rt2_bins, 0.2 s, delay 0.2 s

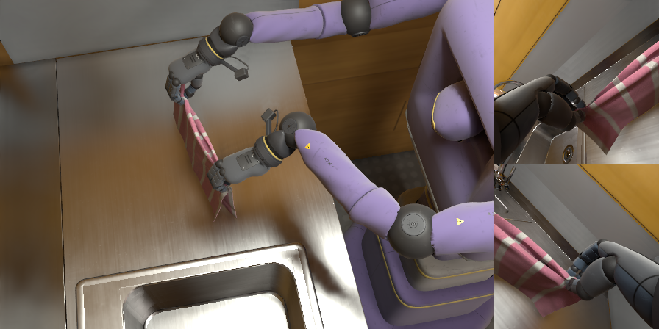R 692 -261 152, 32 8 -94, 92 23 33, 0, tips 17 26 105, 26 39 106, 7 39 106. L 625 -33 151, 31 8 -95, -92 -23 -32, 0, tips 18 -34 104, 26 -48 106, 7 -48 106. Camera 662 502 1262, -7 -45 -89, -98 18 -1

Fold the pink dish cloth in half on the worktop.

0 106 122 107 129 123 128 255 128 128 128 128 128 128 128 128 128 106 122 108 130 124 128 255 128 128 128 128 128 128 128 128 128
